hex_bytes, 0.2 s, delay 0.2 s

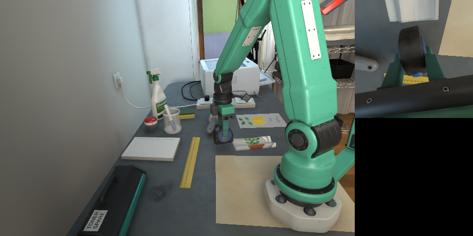R 138 417 746, 0 100 0, 15 0 -99, 32. Camera 490, -4 42 91, 100 9 0

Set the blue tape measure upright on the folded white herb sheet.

A1A7E881F803800891FFF
